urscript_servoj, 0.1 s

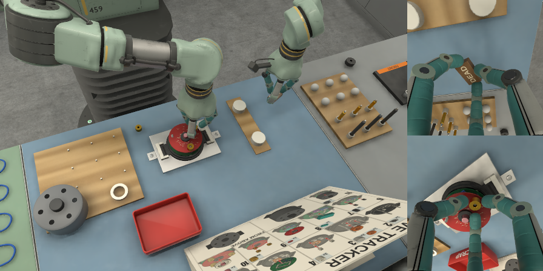R joints 107 -5 -110 80 -94 87 -151, 474 103 67, 0 0 -100, 91 41 0, 23, tips 0 -20 146, 17 10 146, -17 10 146. L joints 100 63 -95 108 -122 112 -151, 454 357 80, 0 0 -100, -94 -35 -1, 27, tips 0 7 146, 27 -12 148, -26 -11 148. Torso joints 252. Base. Camera 845 -93 721, -44 27 -86, 40 91 8
servoj([1.8742, -0.0855, -1.9165, 1.3947, -1.6393, 1.5169, -2.6388]) # right
rq_move(213) # right
set_thumb([0.000, -0.020, 0.146]) # right
set_index([0.017, 0.010, 0.146]) # right
set_middle([-0.017, 0.010, 0.146]) # right
servoj([1.7397, 1.0995, -1.6589, 1.8861, -2.1286, 1.9579, -2.6384]) # left
rq_move(207) # left
set_thumb([0.000, 0.007, 0.146]) # left
set_index([0.027, -0.012, 0.148]) # left
set_middle([-0.026, -0.011, 0.148]) # left
set_torso([0.252])
set_base([0.000, 0.000, 0.0000])

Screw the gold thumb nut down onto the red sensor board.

servoj([1.8664, -0.0878, -1.9220, 1.3955, -1.6432, 1.5078, -2.6975]) # right
set_middle([-0.017, 0.010, 0.147]) # right
rq_move(235) # left
set_thumb([0.001, 0.005, 0.145]) # left
set_index([0.005, -0.007, 0.141]) # left
set_middle([-0.005, -0.006, 0.140]) # left
set_base([0.000, 0.000, -0.0001])
